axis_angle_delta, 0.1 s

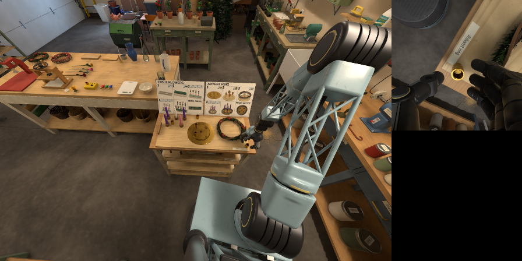R 575 -58 85, 0 0 -100, 77 64 0, 46, tips 0 -36 176, 30 34 178, 0 34 178, -30 33 178. Camera 10 220 964, 55 13 -83, 23 -97 0

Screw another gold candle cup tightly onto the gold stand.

position: 0.0 0.0 -0.1; rotation: -0.23 -0.06 -0.97 0.4; gripper: 4.6; thumb: 0.0 0.0 0.0; index: 0.0 0.0 0.0; middle: 0.0 0.0 0.0; ring: 0.0 -0.1 -0.1
